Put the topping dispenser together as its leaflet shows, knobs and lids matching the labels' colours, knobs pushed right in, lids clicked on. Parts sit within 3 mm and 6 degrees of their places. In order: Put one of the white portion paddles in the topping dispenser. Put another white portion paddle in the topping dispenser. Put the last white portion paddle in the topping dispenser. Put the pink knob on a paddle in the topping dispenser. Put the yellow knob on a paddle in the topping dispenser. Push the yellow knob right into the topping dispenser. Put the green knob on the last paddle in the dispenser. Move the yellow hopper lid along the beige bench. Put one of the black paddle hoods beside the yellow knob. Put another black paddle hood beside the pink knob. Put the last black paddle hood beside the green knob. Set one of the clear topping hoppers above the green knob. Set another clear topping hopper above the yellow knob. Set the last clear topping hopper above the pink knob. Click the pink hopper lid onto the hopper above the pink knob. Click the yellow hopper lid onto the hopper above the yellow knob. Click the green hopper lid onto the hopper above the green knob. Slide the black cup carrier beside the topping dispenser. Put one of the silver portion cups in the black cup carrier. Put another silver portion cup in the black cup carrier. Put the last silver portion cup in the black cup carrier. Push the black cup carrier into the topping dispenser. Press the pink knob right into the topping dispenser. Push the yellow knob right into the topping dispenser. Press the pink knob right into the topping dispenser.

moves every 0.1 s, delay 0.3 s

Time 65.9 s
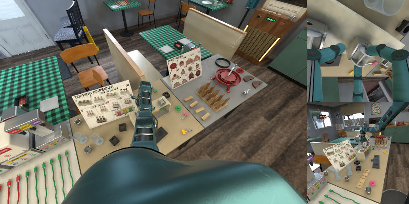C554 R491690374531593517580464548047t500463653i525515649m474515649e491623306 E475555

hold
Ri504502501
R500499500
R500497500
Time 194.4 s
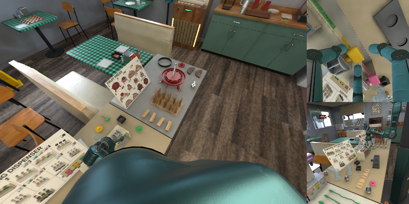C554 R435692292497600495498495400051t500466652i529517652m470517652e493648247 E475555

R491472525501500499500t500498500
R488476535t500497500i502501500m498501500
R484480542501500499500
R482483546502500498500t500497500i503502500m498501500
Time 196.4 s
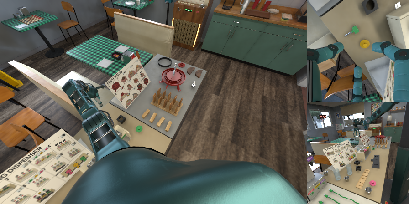C554 R401664367500600499498499400064t500459652i535520653m465520653e445605301 E475555

hold
hold
R500503500
R500508500e500508500
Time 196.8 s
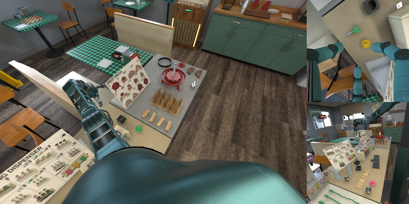C554 R401664367500600500498500400064t500459652i535520653m465520653e445606301 E475555

R500513500e500515500
R500517500e500520500
R499521500e500521500
R500526500e500522500
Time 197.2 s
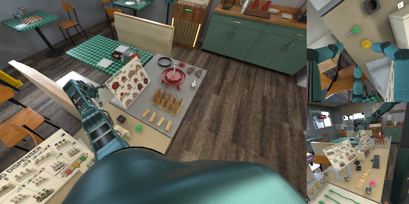C554 R401665367500600500498500400064t500459652i535520653m465520653e445606301 E475555

R500527500e500521500
R500525500e500521500
R500522500e500522500
R500521500e500522500
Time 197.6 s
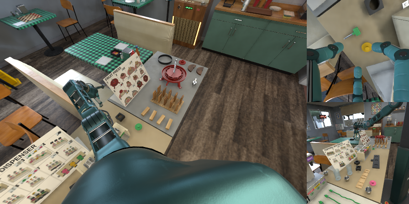C554 R401666367500600500498500400064t500459652i535520653m465520653e445606301 E475555

R500521500e500522500
R500522500e500522500
R500520500e500522500
R500520500e500522500
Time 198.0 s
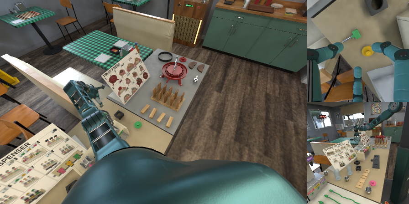C554 R401666367500600500498500400064t500459652i535520653m465520653e445604301 E475555

R500521500e500522500
R500522500e500522500
R500522500e500522500
R500522500e500522500
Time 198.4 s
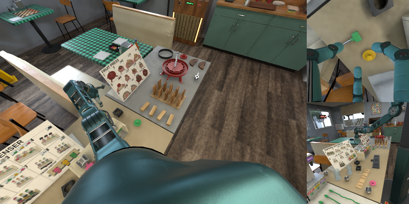C554 R401666367500600500498500400064t500459652i535520653m465520653e445604301 E475555

R500522500e500522500
R500522500e500522500
R500521500e500522500
R500521500e500522500
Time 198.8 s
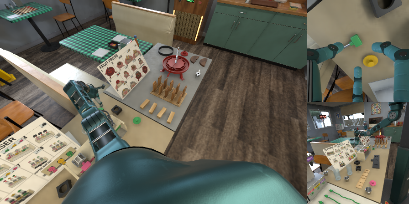C554 R401666367500600500498500400064t500459652i535520653m465520653e445604301 E475555

R500519500e500522500
R500514500e500521500
R500509500e500514500
Re500505500
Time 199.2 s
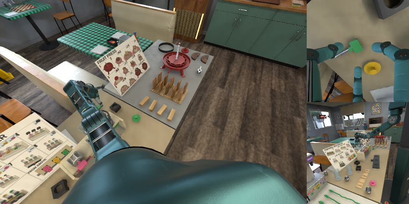C554 R401666367500600500498500400064t500459652i535520653m465520653e445604301 E475555

hold
hold
hold
R501503500
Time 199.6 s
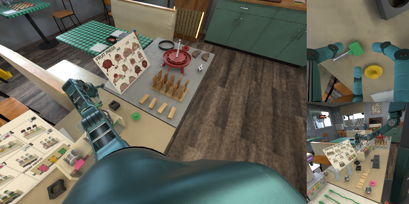C554 R401664367500600500498500400064t500459652i535520653m465520653e445606301 E475555

R501506500i499500500m501500500
R501510500t500504500i495497499m505497499
R501512500500499500500t500502500i499499500m502499500
R501513500t500503499i497498499m504498499
R500512500t500501500i501500500m499500500
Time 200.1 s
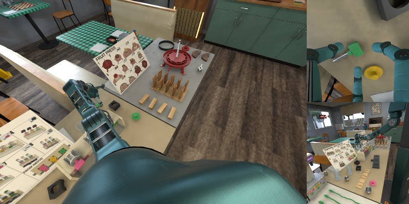C554 R401665367500600500498500400064t500459652i534520653m465520653e445606301 E475555

R500508500
R500505500
hold
hold
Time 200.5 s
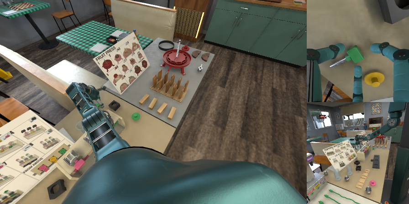C554 R402670367500600500499500400057t500462652i532518652m468518652e445605301 E475555

hold
Rt500505500i496498500m504498500
Rt500511500i491495500m509495500
Rt500502500i497498500m503498500
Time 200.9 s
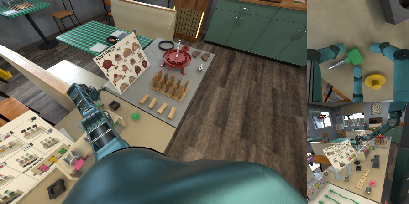C554 R401672367500600500499500400058t500462652i532519652m467519652e445605301 E475555

Rt500506498i492495498m508495498
Rt500501500i498499500m499500500
Rt500499501i497498501
Rt500499501i501501501m500500501
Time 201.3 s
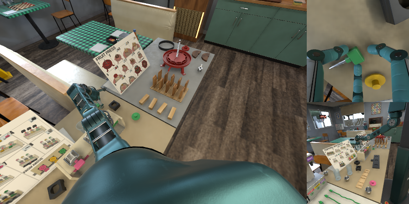C554 R402672367500600500499500400046t500469652i527516652m473516652e445605301 E475555

Rt500504498i496498498m506496498
Rt500510497i489494496m513492496
Rt500512496i487493494m515491494
Ri490494496m513492495
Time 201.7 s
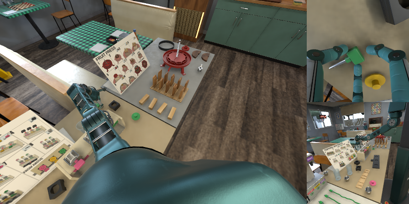C554 R402672367500600500499500400044t500469653i524514652m473516652e445605301 E475555

hold
Rt500511497i498499500
Rm513492495
hold
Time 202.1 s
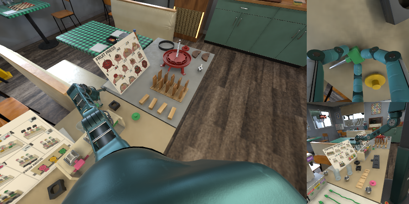C554 R402672367500600500499500400032t500471652i514508647m476514652e445605301 E475555

R500499500
R500495500e500495500
R501490500e500489500
R500485500e500484500
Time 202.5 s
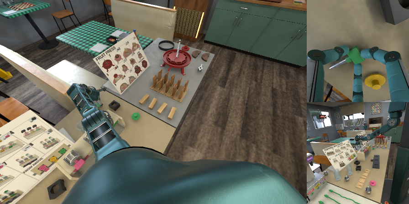C554 R402672367500600500499500400032t500471652i514508648m476514652e445605301 E475555

R501481499e501483499
R500476500e501481499
R500474500e501481499
R500477500e500481500
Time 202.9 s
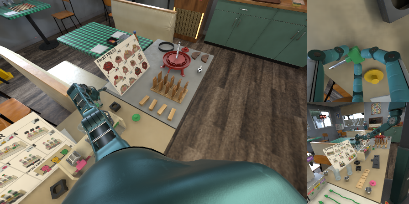C554 R402672367500600500499500400032t500471652i514508648m476514652e445606301 E475555

R500480500e500480500
R500482500e500480500
R500482500t500511496i498498499m512491495e500480500
R500481500m512491495e500480500
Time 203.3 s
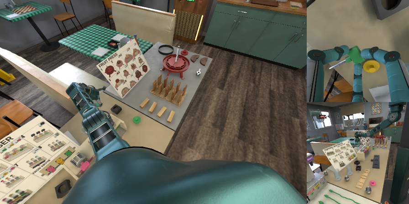C554 R402670367500600500499500400032t500471652i514508648m476514652e445607301 E475555

R500480500m512491495e500481500
R500480500m512491495e500481500
R500482500m512491495e500481500
R500482500m512491495e500481500
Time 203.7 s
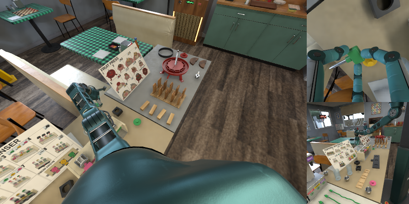C554 R402670367500600500499500400032t500471652i514508648m476514652e445607301 E475555

R500482500m512491495e500482499
R500482500m512491495e500482499
R500481500m512491495e500482499
R500481500i498498499m512491495e500482500
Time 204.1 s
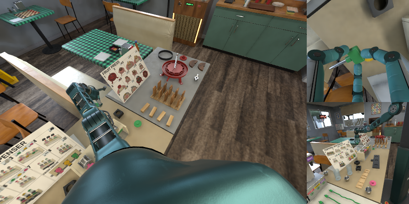C554 R402670367500600500499500400032t500471652i514508648m476514652e445607301 E475555

R500482500m512491495e500482500
R501482500m512491495e500482500
R500481500m512490495e500481499
R500481500m512490495e500481500
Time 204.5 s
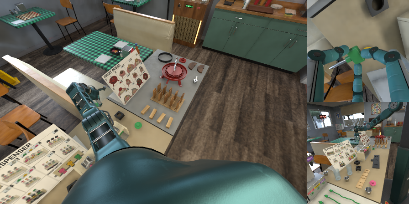C554 R402670367500600500499500400032t500471652i514508648m476514652e445607301 E475555

R500482500i498498498m512490495e500482500
R500483500i498498498m511490495e500482500
R500484500i498498498m511490495e500482500
R500487500i498498499m511490495e500481500
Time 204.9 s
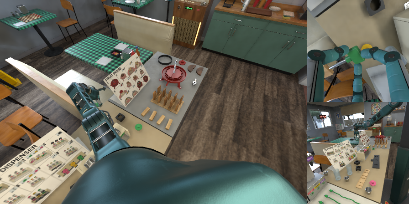C554 R402670367500600500499500400032t500471652i514508648m476514652e445607301 E475555

R500493500i498498499m511490495e500486500
Ri498498499m511490495e500494500
Ri498498499m511490495
Ri498498499m511490495
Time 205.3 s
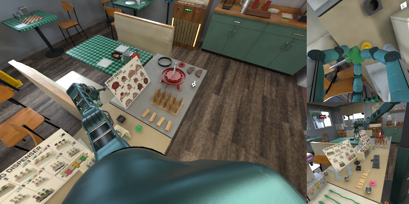C554 R402671367500600500499500400032t500471652i513508648m476514652e445606301 E475555

Ri498498499m511490495
Ri498498499m511490495
R502500498i498498499m511489495
R507500494i498498499m511489495
R514501488i498498499m511489495
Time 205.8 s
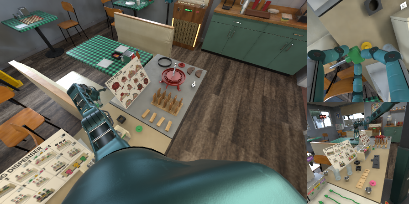C554 R402672367500600500499500400032t500471652i514508648m476514652e445605301 E475555

R523502481500501500500i498498499m511489495
R531502473i498498499m511489495
R536501466i499498499m511489495
R538500462i499498499m511489495
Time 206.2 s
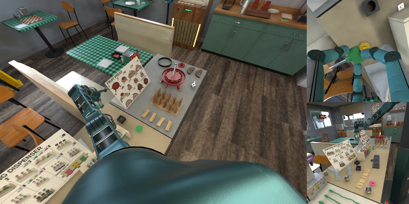C554 R405672364500600500499500400032t500471652i514508648m476514652e448612298 E475555

R540500461i499498499m511489495
R541502462500501500500i499498499m511489495
R541504464i499498499m511489495
R540505465i499498499m511489495
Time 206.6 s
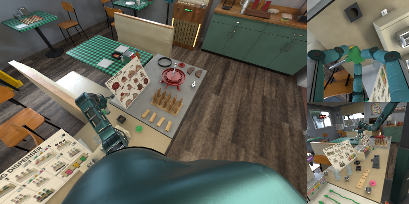C554 R419673351499600501498501400032t500471652i514508648m476514652e461631285 E475555

R538505465i499498499m511489495
R535506466499500499500i499498499m511489495
R532509466i499498499m511489495
R530510466i499498500m511489495
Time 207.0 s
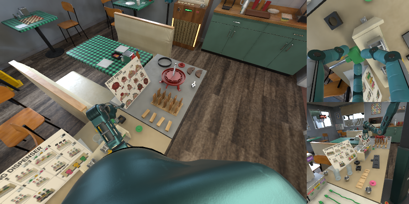C554 R437674335499600501497501400032t500471652i514508648m476514652e475642270 E475555

R528510466i499498500m511489495
R524509468i499498500m511489495
R521510473i499498499m511489495
R517512480i499498499m511489495
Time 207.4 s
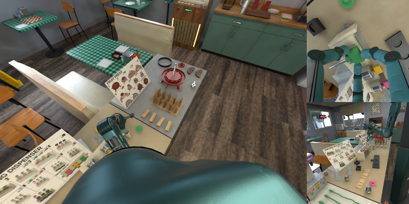C554 R452677319499600501497501400032t500471652i514508648m476514652e490647251 E475555

R511514488i499498499m511489495
R505516494i499498499m511489495
R501516497i499498499m511488495
R498516499i499498499m511488495
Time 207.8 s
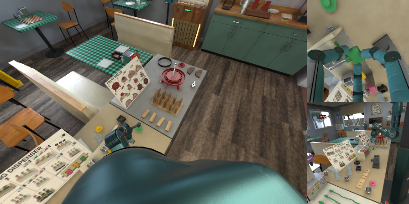C554 R460682309499600501497501400032t500471652i513508648m476514652e497647242 E475555

R497514500i499498499m511488495
R498512501i499498499m510488495
R499509501i500498499m510488495
R499507501i500498499m510488495
